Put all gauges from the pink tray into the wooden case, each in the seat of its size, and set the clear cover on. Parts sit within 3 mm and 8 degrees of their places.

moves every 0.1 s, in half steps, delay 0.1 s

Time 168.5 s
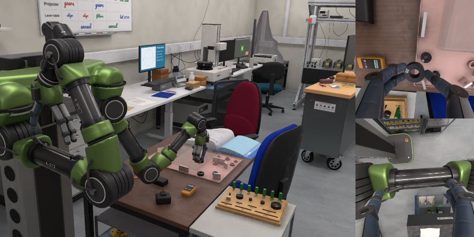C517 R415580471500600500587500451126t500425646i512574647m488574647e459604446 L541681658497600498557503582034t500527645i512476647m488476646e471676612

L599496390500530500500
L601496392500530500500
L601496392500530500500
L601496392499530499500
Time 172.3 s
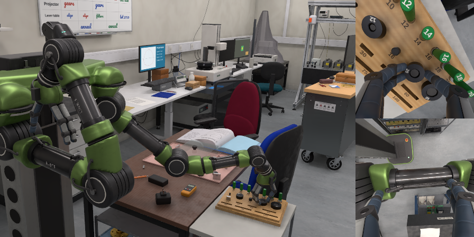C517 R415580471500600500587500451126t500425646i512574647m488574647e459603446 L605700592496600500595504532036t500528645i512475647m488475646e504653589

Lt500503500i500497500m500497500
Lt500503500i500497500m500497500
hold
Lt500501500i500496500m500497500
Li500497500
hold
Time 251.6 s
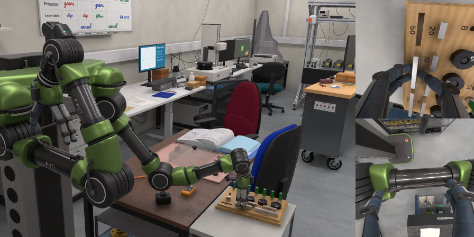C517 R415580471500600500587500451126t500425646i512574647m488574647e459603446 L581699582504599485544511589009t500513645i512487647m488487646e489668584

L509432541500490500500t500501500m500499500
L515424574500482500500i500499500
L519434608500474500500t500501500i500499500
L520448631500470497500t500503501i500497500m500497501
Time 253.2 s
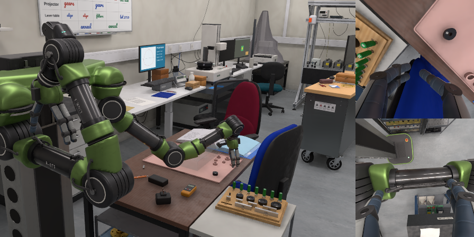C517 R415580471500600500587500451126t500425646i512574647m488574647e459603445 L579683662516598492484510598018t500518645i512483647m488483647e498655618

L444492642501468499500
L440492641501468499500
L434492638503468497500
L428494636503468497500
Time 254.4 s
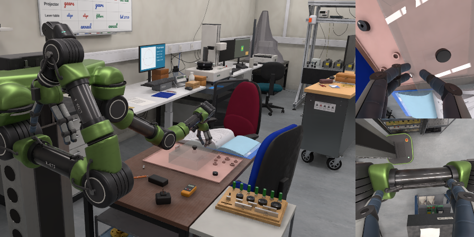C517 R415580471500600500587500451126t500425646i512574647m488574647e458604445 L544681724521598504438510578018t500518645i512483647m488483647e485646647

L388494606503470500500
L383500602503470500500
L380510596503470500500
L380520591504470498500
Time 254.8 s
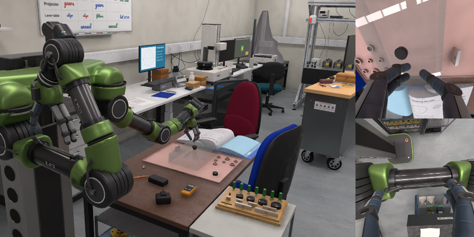C517 R415580471500600500587500451126t500425646i512574647m488574647e458604445 L526681741520598508426510567018t500518645i512483647m488483647e478643656

L385538579501474499500
L396552567501476499500
L424560547501484499500
L451558529503490500500
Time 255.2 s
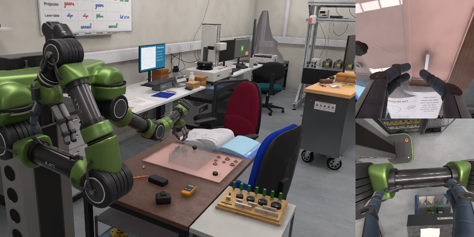C517 R415580471500600500587500451126t500425646i512574647m488574647e458604445 L510688752520597511418510557018t500518645i512483647m488483647e471642661

L475542512
hold
hold
hold
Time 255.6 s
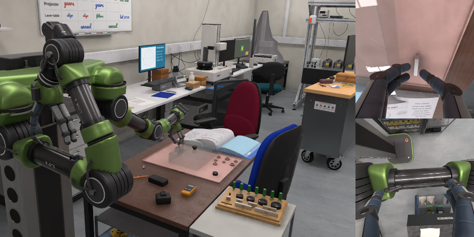C517 R415580471500600500587500451126t500425646i512574647m488574647e458604445 L507694754519597512417509555018t500518645i512483647m488483647e470642661

L497500500
hold
hold
L497514500
L497530500
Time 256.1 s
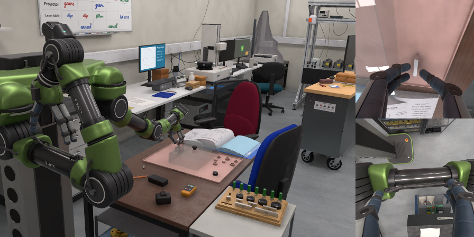C517 R415580471500600500587500451126t500425646i512574647m488574647e458604445 L507694754519597513417509555018t500518645i512483647m488483647e470642661

L497540500
L499538499
L497526497
hold
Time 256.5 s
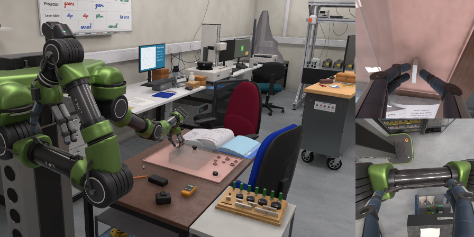C517 R415580471500600500587500451126t500425646i512574647m488574647e458604445 L507700754519597512417509555018t500518645i512483647m488483647e470642661

L497504497
Lt500496500i500504500m500504500
Lt500495500i500505500m500505500
Li500505500m500505500
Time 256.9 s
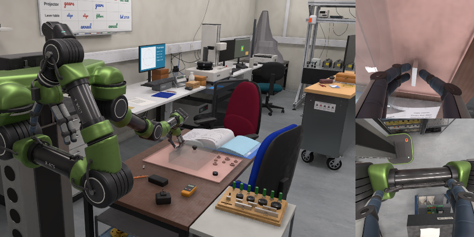C517 R415580471500600500587500451126t500425646i512574647m488574647e458604445 L507701754519597513417509555012t500515645i512486647m488486647e470643661

Lt500495500i500505500m500505500
Lt500495500i500505500m500505500
Lt500500501i500501500m500505500
Lt500493497i500506497m500506497
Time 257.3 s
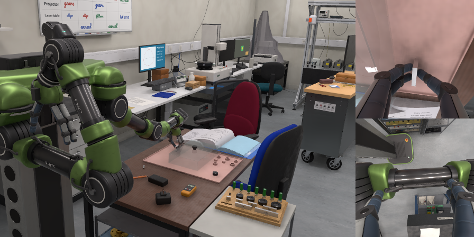C517 R415580471500600500587500451126t500425646i512574647m488574647e458604445 L507701754519597513417509555006t500513646i512489647m488490647e470643661

Lt500485492i500512494m500511494
Lt500479488i500516492m500515492
L497494500
L497490500t500481490i500516493m500516493
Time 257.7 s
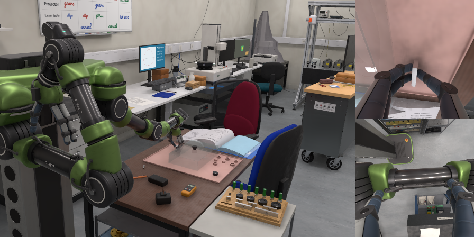C517 R415580472500600500587500451126t500425646i512574647m488574647e458604445 L507701754519597512417509555003t500510644i512490646m488490646e470643661

L497482500
L499476499
L499472499
L499470499
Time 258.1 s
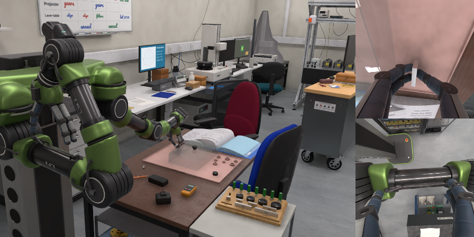C517 R415580471500600500587500451126t500425646i512574647m488574647e458604445 L507699754519597512417509555003t500510644i512490646m488490646e470643661

L497476500
hold
hold
hold
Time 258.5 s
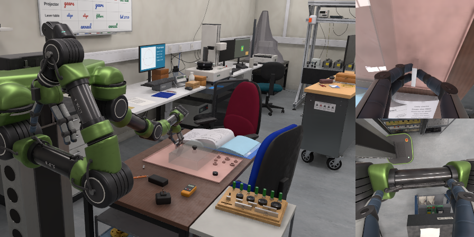C517 R415580471500600500587500451126t500425646i512574647m488574647e458604445 L507696754519597512417509555003t500510644i512490646m488490646e470642661

hold
L499496499
R496494499e502494504 L497490497e501492501
R496482499e502484504 L497478497e501480501
R496468499e502468504 L497464497e501466501
R496452499e502454504 L499450499e501452501
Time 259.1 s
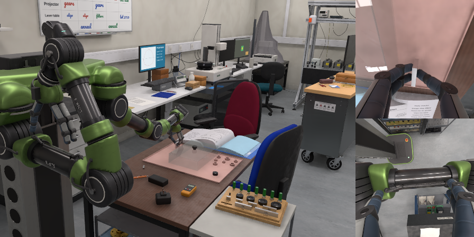C517 R415579471500600500587500451126t500425646i512574647m488574647e458601445 L507694754519597512417509555003t500510644i512490646m488490646e470640661

R496438499e503440503 L497438500e501444501
R496430499e504430504 L497428500e501440501
R496432499e504434504 L497430500e501440501
R497436500e504438504 L497434497e501440501
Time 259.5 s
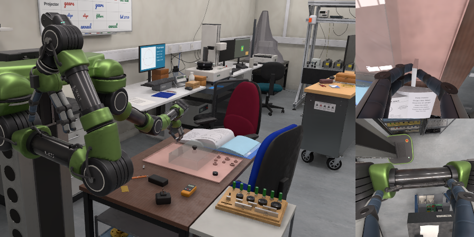C517 R415569471500600500587500451126t500425646i512574647m488574647e459591445 L507685754519597513417509555003t500510644i512490646m488490646e470632661

R499440499e502442504 L497438497e501438501
R497442497e502444504 L499438499e501436501
R496440499e502442504 L499436499e501436501
R496440499e502440504 L497436500e501436501
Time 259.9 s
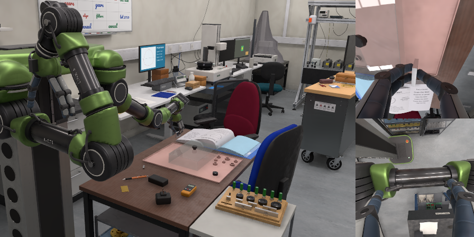C517 R415560471500600500587500451126t500425646i512574647m488574647e459582445 L507676754519597512417509555003t500510644i512490646m488490646e470622661

R496440499e502442504 L496438499e501438501
R496440499e502442504 L496438499e501438501
R496442499e502442504 L496438499e501438501
R496442499e502442504 L499438499e501438501
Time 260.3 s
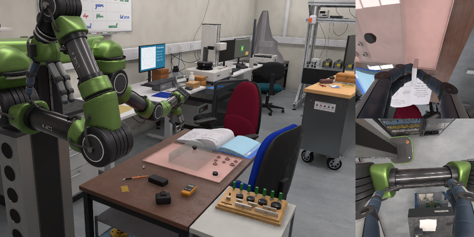C517 R415549471500600500587500451126t500425646i512574647m488574647e459572445 L507665754519597512417509555003t500510644i512490646m488490646e470613661

R496442499e502444504 L499438499e501438501
R496444499e502446504 L499442499e501438501
R496452499e502454504 L496448499e501438501
R496464499 L496462499e501452501
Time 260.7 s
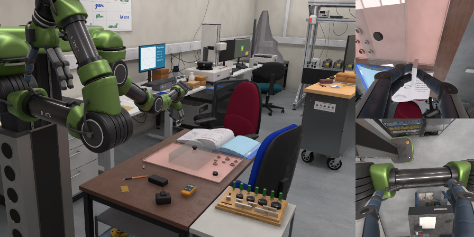C517 R415541471500600500587500451126t500425646i512574647m488574647e458564445 L507657754519597512417509555003t500510644i512490646m488490646e470603661

hold
hold
hold
L499494499
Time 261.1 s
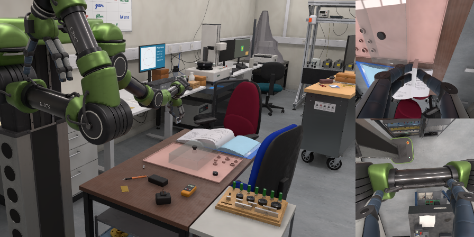C517 R415538472500600500587500451126t500425646i512574647m488574647e458561445 L507654754519597512417509555003t500510644i512490646m488490646e470600661

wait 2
Lt500482491i500517492m500517492
L501496496500498500500
L516496482499494499500
L540496463499488499500
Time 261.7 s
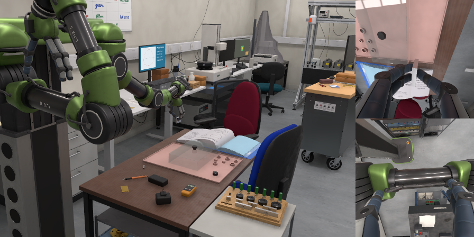C517 R415538472500600500587500451126t500425646i512574647m488574647e458561445 L507654754519597513417509555003t500510644i512490646m488490646e470600661

L566496441499480499500
L586496419497472500500
L599496406497468500500
L602496396497466500500
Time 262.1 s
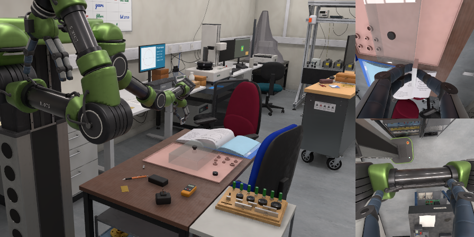C517 R415538472500600500587500451126t500425646i512574647m488574647e458561445 L518654745518597514411510545003t500510644i512490646m488490646e477601656

L602496387496464499500
L599496382496464499500
L596494379496464499500
L590496376497466497500
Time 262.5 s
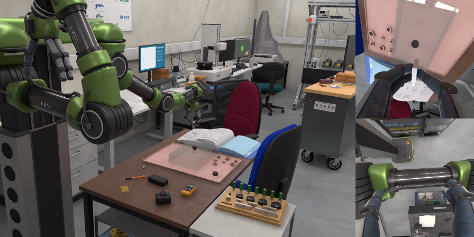C517 R415538471500600500587500451126t500425646i512574647m488574647e458561445 L534654728516598515404511527003t500510644i512490646m488490646e486601649

L583496375508476486500
L573498374519486471500
L567498369524490460500
L562498363525490452500
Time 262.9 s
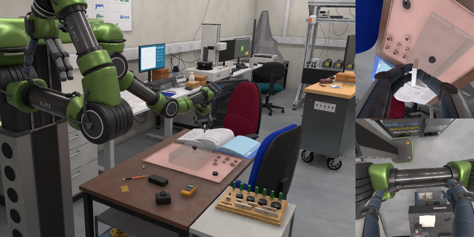C517 R415538472500600500587500451126t500425646i512574647m488574647e458561445 L548654709522595523403519515003t500510644i512490646m488490646e487612636

L557498359518486448500
L554498357511480447500
L551498354501474446500
L547498353491468445500
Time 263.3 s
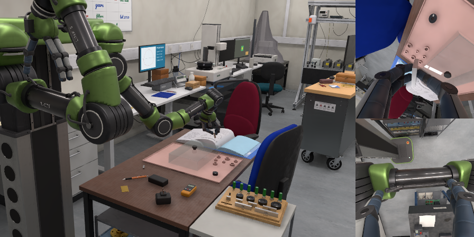C517 R415538471500600500587500451126t500425646i512574647m488574647e459561445 L559653687544583535410543510003t500510644i512490646m488490646e480626620

L540500351481462447500
L534498349471458449500
L529498349462452453500
L524498348453450456500
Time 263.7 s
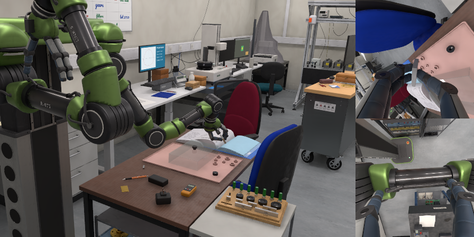C517 R415538471500600500587500451126t500425646i512574647m488574647e459561446 L566653664558571539426567488003t500510644i512490646m488490646e473633609

L519502348445446465500
L513506345440446474500
L506512347437446488500
L502522349436450498500
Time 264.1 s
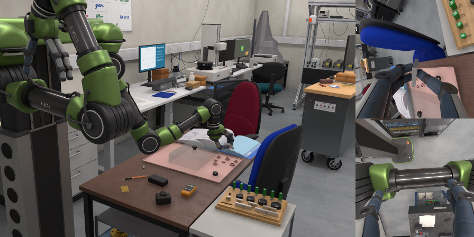C517 R415538471500600500587500451126t500425646i512574647m488574647e459561446 L570654640560571537449570450003t500510644i512490646m488490646e470636602

L496532352441454511500
L492542356447460522500
L486554359456466533500
L482566366465472541500
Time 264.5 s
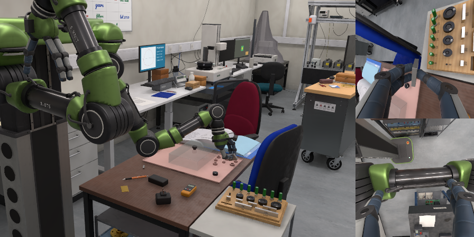C517 R415538471500600500587500451126t500425646i512574647m488574647e459561446 L570660616548584527463547420003t500510644i512490646m488490646e471636598

L480582378476480546500
L479596390485488551500
L481608412492498553500
L485614431496504551500
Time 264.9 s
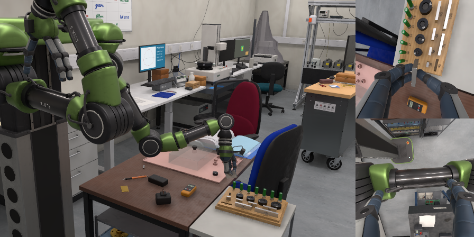C517 R415538471500600500587500451126t500425646i512574647m488574647e459561446 L567674597522596519463527411003t500510644i512490646m488490646e478633594

L487604455499506540500
L489586474
L492556488
Lt500483492
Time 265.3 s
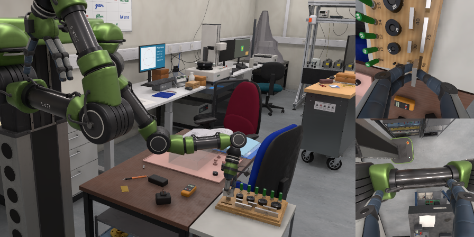C517 R415538471500600500587500451126t500425646i512574647m488574647e459561446 L565690590502598518456517412003t500510644i512490646m488490646e484629592

hold
hold
hold
L497502500
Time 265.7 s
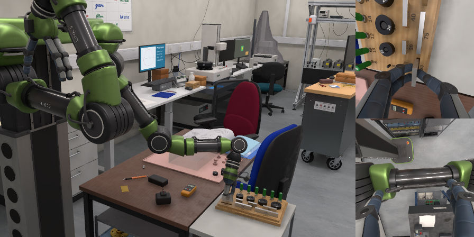C517 R415538471500600500587500451126t500425646i512574647m488574647e459561446 L565693589502598518456517412003t500511645i512490646m488490646e485629592

L496506502
L496508502
L496508502
L497508500
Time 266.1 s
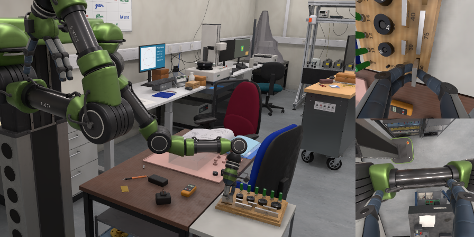C517 R415538471500600500587500451126t500425646i512574647m488574647e459561446 L564694589502598518456517412003t500511645i512490646m488490646e484629592

L497508500
L497504497
L496502496
L493504499494500503500
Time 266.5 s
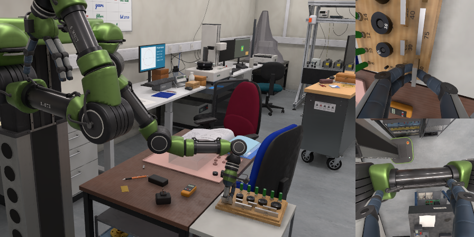C517 R415538471500600500587500451126t500425646i512574647m488574647e459561446 L564695589502598518456517412003t500511645i512490646m488490646e485629592

L492506503490502505500
L497506506493502510500
L502506504501500517500
L507510498508500521500
